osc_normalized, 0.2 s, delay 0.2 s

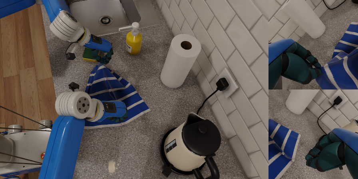R 560 -144 123, 2 0 -100, 100 4 2, 0, tips 13 43 124, 21 51 126, 4 52 125. L 553 105 123, 2 0 -100, -100 -3 -2, 0, tips 17 -41 123, 23 -54 125, 4 -52 123. Base. Camera 528 -405 829, 15 45 -88, 98 -20 7

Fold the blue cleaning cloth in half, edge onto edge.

[-0.001, -0.001, 0.004, 0.000, 0.000, 0.000, 1.00, 0.000, 0.000, 0.000, 0.000, 0.000, 0.000, 0.000, 0.000, 0.000, 0.000, 0.000, 0.000, 0.000, 0.000, 0.000, 1.00, 0.000, 0.000, 0.000, -0.003, 0.008, 0.000, 0.000, 0.000, 0.000, 0.000, 0.000, 0.000]
